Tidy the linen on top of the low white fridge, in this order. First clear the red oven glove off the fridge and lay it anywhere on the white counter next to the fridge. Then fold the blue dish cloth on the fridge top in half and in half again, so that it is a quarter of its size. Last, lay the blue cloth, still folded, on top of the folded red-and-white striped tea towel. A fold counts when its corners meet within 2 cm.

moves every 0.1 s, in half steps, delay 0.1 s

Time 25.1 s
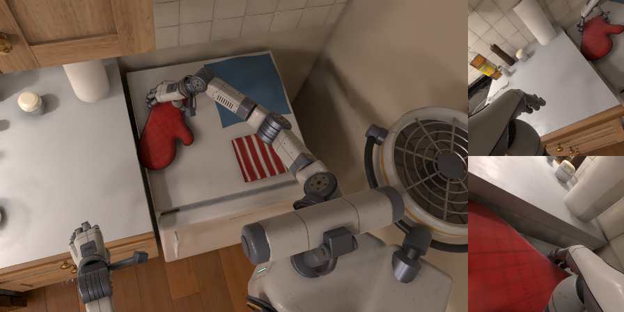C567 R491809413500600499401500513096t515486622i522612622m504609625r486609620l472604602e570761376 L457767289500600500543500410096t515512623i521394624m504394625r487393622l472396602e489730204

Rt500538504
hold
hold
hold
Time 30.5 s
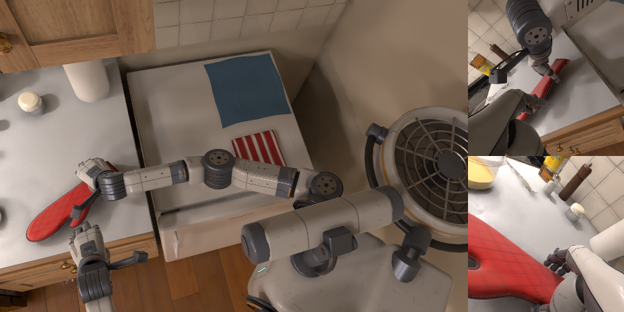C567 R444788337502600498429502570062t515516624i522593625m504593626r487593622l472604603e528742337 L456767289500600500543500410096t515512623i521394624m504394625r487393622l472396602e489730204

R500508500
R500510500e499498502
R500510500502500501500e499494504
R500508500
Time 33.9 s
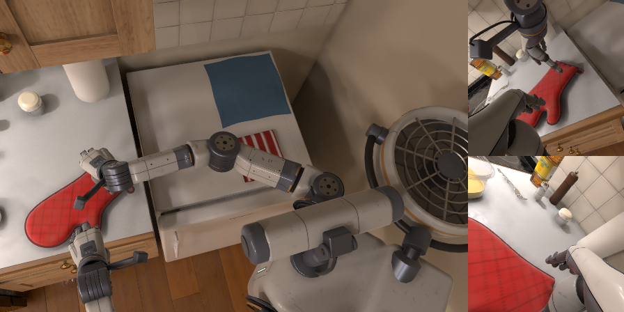C567 R449775341501600499430501571096t515491624i521601626m504604625r487605622l472600605e531734348 L456767289500600500543501410096t515512623i521394624m504394625r487393622l472396602e489730204

R580504566500508500500t500499500
R582506569501508498500
R580506568501508498500
R578506567500508500500e575504563
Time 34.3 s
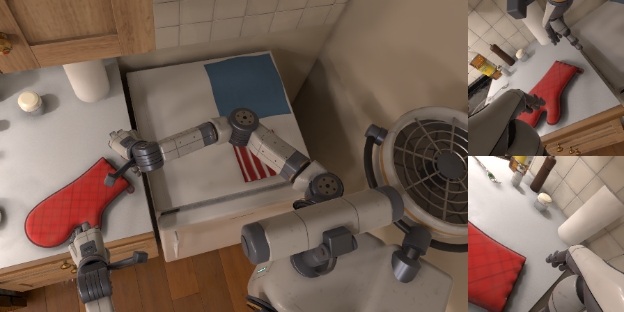C567 R467775356500600500434500575096t515490624i521603625m504603625r487604622l472600605e544738367 L456767289500600500543500410096t515512623i521394624m504394625r487393622l472396602e489730204

R578506566500508500500e575502554
R578504566501508498500
R578504566501506498500
R578506567500506500500
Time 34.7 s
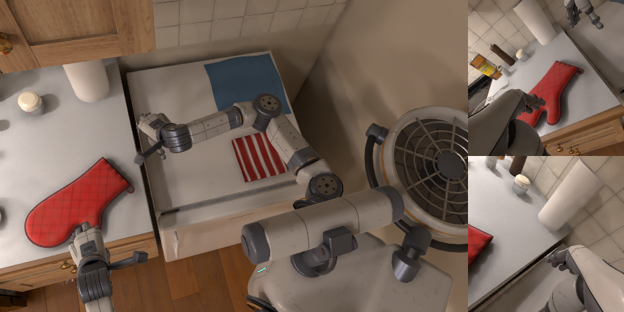C567 R484776371499600500439500579096t515490624i521603625m504603625r487604622l472600605e561739379 L456767289500600500543500410096t515512623i521394624m504394625r487393622l472396602e489730204

R578506567500508500500
R578504567501508498500
R576504565501508498500
R576508565500508500500
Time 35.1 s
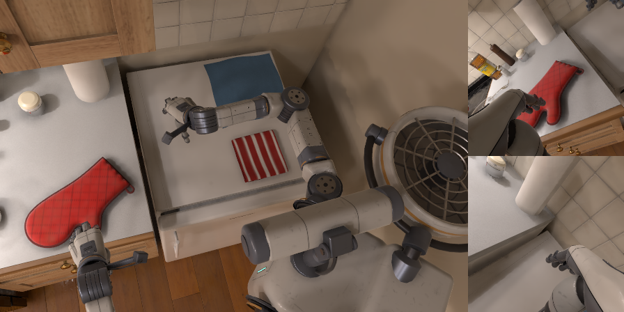C567 R501777386499600500443499582096t515490624i521603625m504603625r487604622l472600605e580740386 L456767289500600500543500410096t515512623i521394624m504394625r487393622l472396602e489730204

R576512565500508500500
R576516565500506500500
R576520565500504500500
R576528565
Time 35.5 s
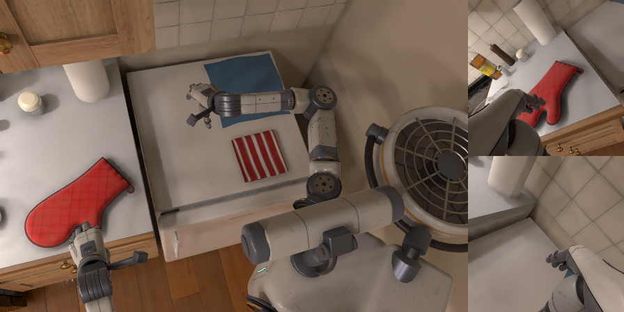C567 R518779400499600500448499585096t515490624i521603625m504603625r487604622l472600605e600738387 L456767289500600500543500410096t515512623i521394624m504394625r487393622l472396602e489730204

R575534563
R571538561
R570540559
R569542561
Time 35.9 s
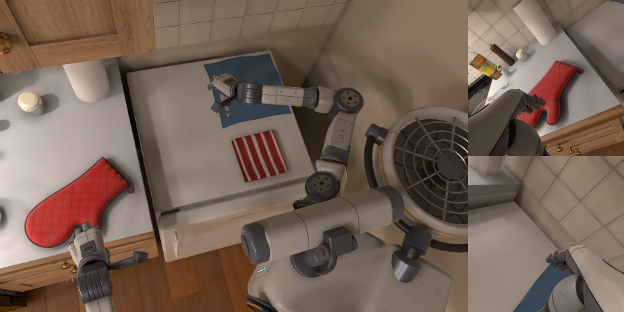C567 R535786414499600500448499586096t515490624i521603625m504603625r487604622l472600605e616733383 L456767289500600500543500410096t515512623i521394624m504394625r487393622l472396602e489730204

R568544558
R560538552
R548532542
R538524532
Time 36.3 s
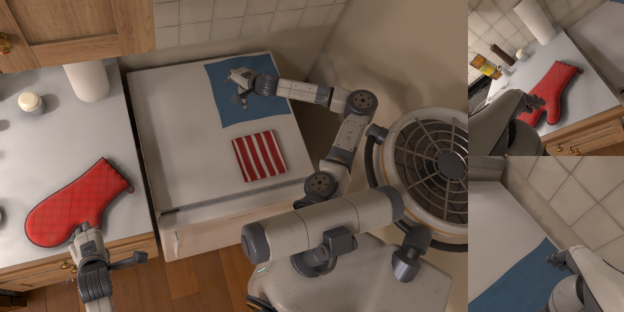C567 R549795426499600500448499586096t515490624i521603625m504603625r487604622l472600605e624729380 L456767289500600500543500410096t515512623i521394624m504394625r487393622l472396602e489730204

R527516521
R514508510
hold
hold
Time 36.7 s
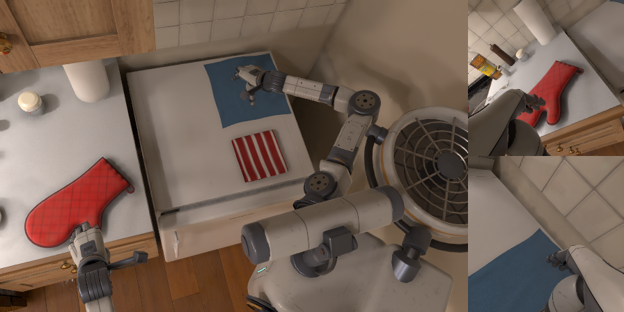C567 R555799431499600501448499586096t515490624i521603625m504603625r487604622l472600605e625728379 L456767289500600500543500410096t515512623i521394624m504394625r487393622l472396602e489730204

hold
R498512499
R498526501500502500500
R498534501
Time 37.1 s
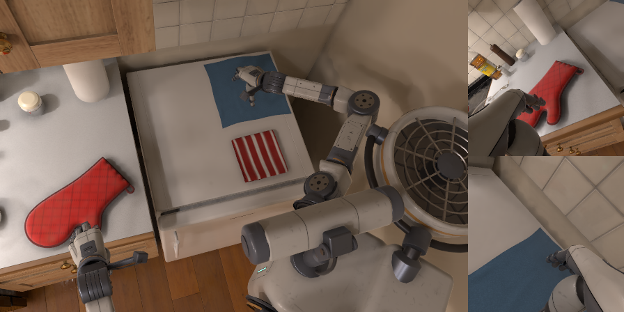C567 R555801431499600501449499586096t515490624i521603625m504603625r487604622l472600605e625728380 L456767289500600500543500410096t515512623i521394624m504394625r487393622l472396602e489730204

R498536501
R500530500
R500522500
R500510500
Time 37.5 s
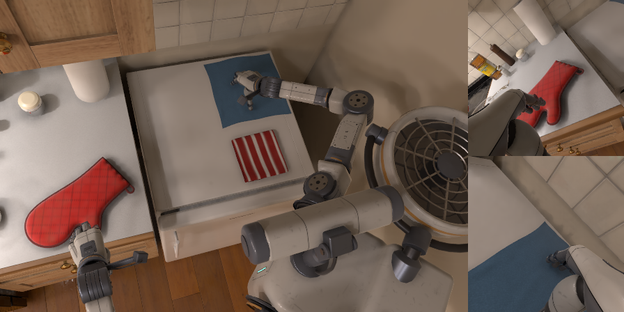C567 R555808432499600501449499586096t515490624i521603625m504603625r487604622l472600605e622731381 L456767289500600500543500410096t515512623i521394624m504394625r487393622l472396602e489730204

R500504500
hold
hold
R500502500
R500504500
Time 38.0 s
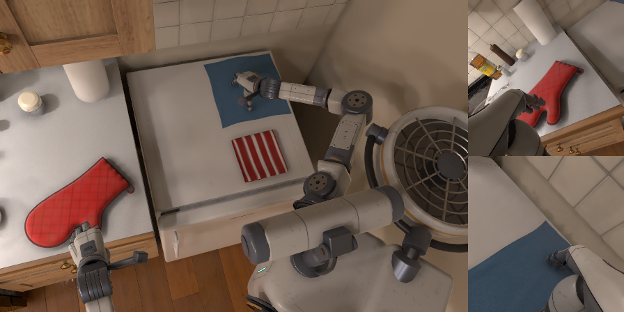C567 R555809432499600501449499586096t515490624i521603625m504603625r487604622l472600605e622731381 L456767289500600500543500410096t515512623i521394624m504394625r487393622l472396602e489730204

R500506500
R500506500
R500508500
Rt500501500m500501500
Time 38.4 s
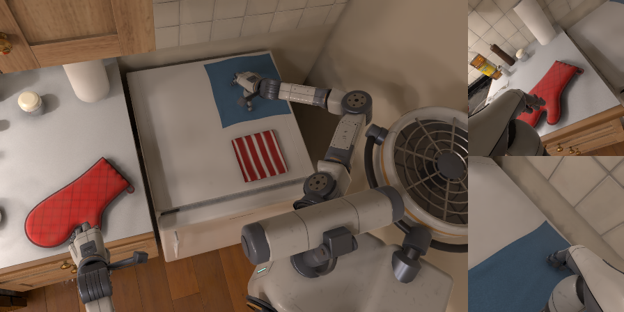C567 R555809432499600501449498586096t515489623i521603625m504603625r487604622l472600605e622732381 L456767289500600500543500410096t515512623i521394624m504394625r487393622l472396602e489730204

R501508498
hold
Rt500502501m500501501
hold
hold
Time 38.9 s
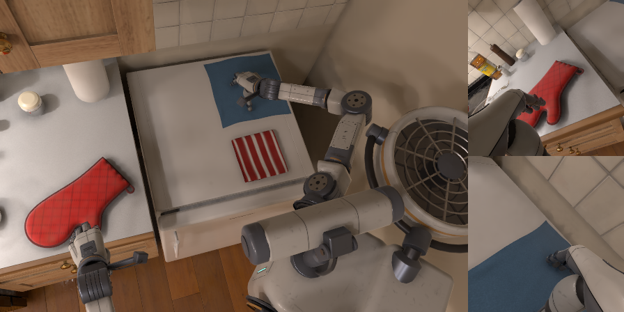C567 R555809432499600502449498586096t515489623i521603625m504604625r487604622l472600605e622732381 L456767289500600500543500410096t515512623i521394624m504394625r487393622l472396602e489730204

R492508498t500502500
R475508492m501501500
R452508485t501503500
R431508479t501503501
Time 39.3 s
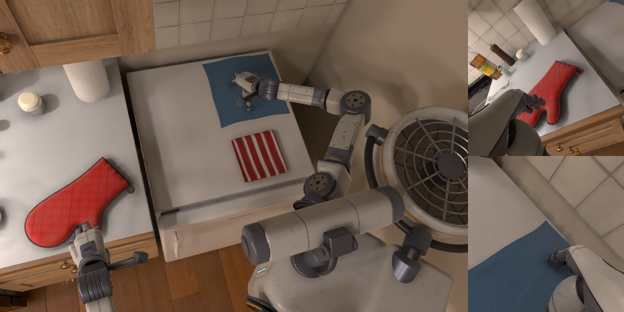C567 R553809431499600502449498586096t514490623i521603625m503605625r487604622l472600605e621733382 L456767289500600500543500410096t515512623i521394624m504394625r487393622l472396602e489730204

R418508475
R416506474t502502501
R416506474m501498501
R416508474
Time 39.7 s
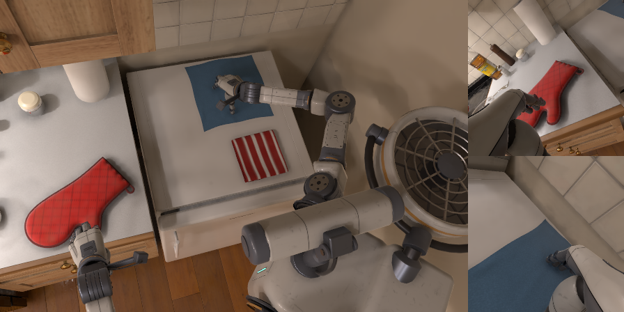C567 R537809427499600501449499586096t514490623i521603625m504605625r487604622l472600605e611739384 L456767289500600500543500410096t515512623i521394624m504394625r487393622l472396602e489730204

R416508473
R416508473t502502501m500498500
R417508471498502499500
R419508465t503502501m500498500
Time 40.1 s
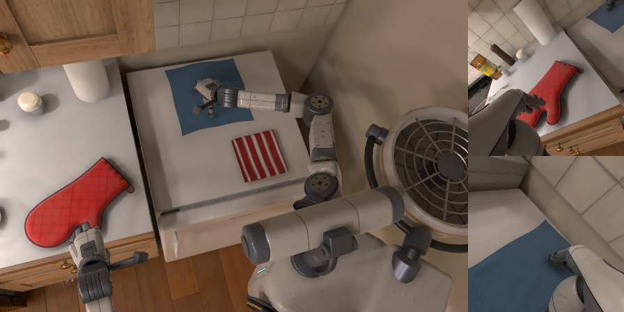C567 R519810422499600501449499586096t514490624i521603625m504605625r487604622l472600604e597746386 L456767289500600500543500410096t515512623i521394624m504394625r487393622l472396602e489730204

R425508456m501498501
R435508445
R449508432
R466508421t501501500
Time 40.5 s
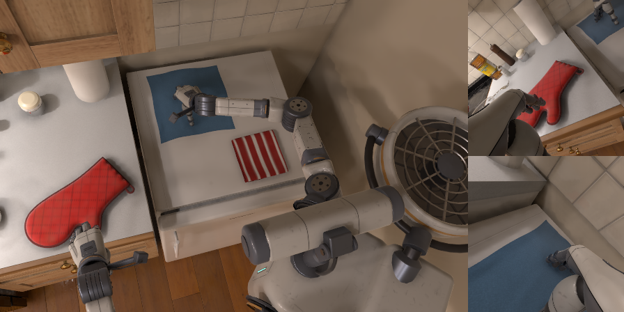C567 R503810413500600501450499587096t516491624i521603625m504604625r487604622l472600604e583751384 L456767289500600500543500410096t515512623i521394624m504394625r487393622l472396602e489730204

R484508414
R499508414t501500500
R512508414
R520508412
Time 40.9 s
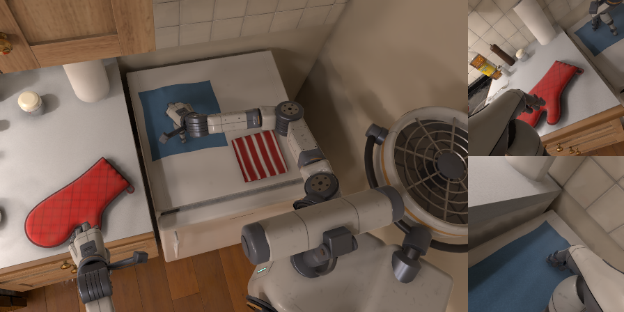C567 R499810396499600501450499587096t516491624i521603625m504604626r487604622l472601604e579754382 L456767289500600500543500410096t515512623i521394624m504394625r487393622l472396602e489730204

R524508415m500498500
R524508415t500500499l500502499
R524508420
R521508431t500499499
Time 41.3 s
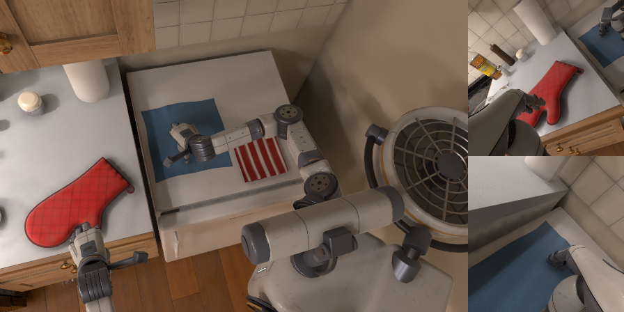C567 R503810377499600501450498587096t516491624i521603625m505603625r487604622l472601604e580757381 L456767289500600500543500410096t515512623i521394624m504394625r487393622l472396602e489730204

R516508446
R512508460t499500500
R510508474t500501500
Rt500504501m499497501
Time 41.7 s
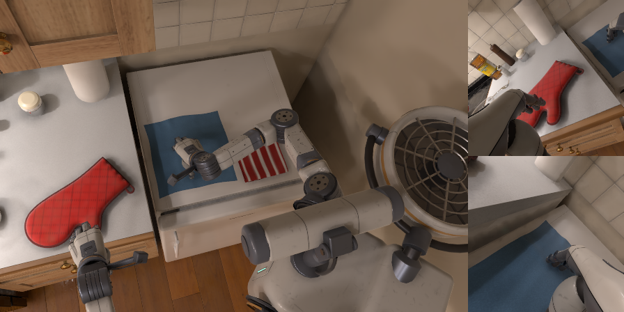C567 R506810366499600501450498587096t515490623i521603625m504604625r487604622l472602603e578760379 L456767289500600500543500410096t515512623i521394624m504394625r487393622l472396602e489730204

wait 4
Rt501502500
hold
R502504499t500514502i500490500m500489500r500491500l500493504 L504502507t500491501i500509501m500509500r500510500l500507504
R502496499t500517501i500488500m500487500r500489500l500491504 L513504527500502500500t500489501i500512501m500512500r500512500l500509505
